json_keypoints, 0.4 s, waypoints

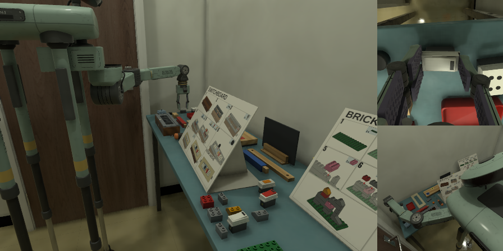R 688 475 808, 0 0 -100, 100 -7 0, 44. Base. Camera 255 -994 1184, 29 90 -32, 95 -31 -1
{"arm": {"points": [688.1, 475.5, 927.9, 655.8, 477.6, 807.9, 720.1, 473.1, 807.8]}, "base": [0.0, 0.0, 0.000]}

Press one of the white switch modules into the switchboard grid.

{"arm": {"points": [688.1, 475.4, 927.8, 662.8, 477.2, 807.9, 713.1, 473.6, 807.8]}, "base": [0.0, -0.1, 0.000]}
